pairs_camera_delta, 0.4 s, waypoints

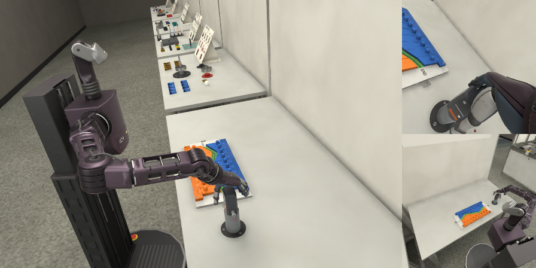R 89 195 985, 11 87 49, 88 -31 35, 80, tips 13 -8 104, 18 85 105, 3 86 105, -10 86 102, -23 84 88. Base. Camera 773, -13 -87 -47

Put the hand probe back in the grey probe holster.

position x=-24 y=-71 z=-41 rotation rx=-0.1 ry=+0.1 rz=+0.0 grip=+1 thumb thumb_x=+1 thumb_y=+0 thumb_z=+0 index index_x=+0 index_y=+1 index_z=+0 middle middle_x=+0 middle_y=+1 middle_z=+0 ring ring_x=+0 ring_y=+0 ring_z=+0 little little_x=+0 little_y=+1 little_z=-1 | base forward=+0 left=+0 turn_left=+0.0
